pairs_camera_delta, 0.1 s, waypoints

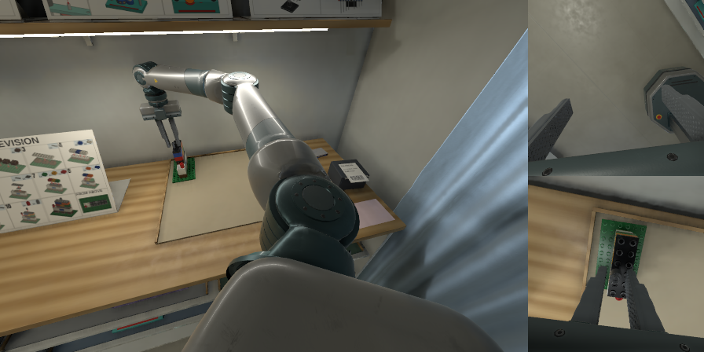R -378 -137 802, 0 75 66, 96 -19 22, 27. L -568 391 -212, 0 75 66, 30 -63 72, 128. Base. Head -72 41. Camera 578, 0 -75 -66

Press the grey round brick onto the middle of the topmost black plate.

R: position x=+0 y=+0 z=+0 rotation rx=-0.2 ry=+0.2 rz=+0.2 grip=+5 | L: position x=+1 y=-1 z=+0 rotation rx=+0.0 ry=+0.0 rz=+0.0 | base forward=+0 left=+0 turn_left=+0.0 | head pan=+0.2 tilt=-0.1
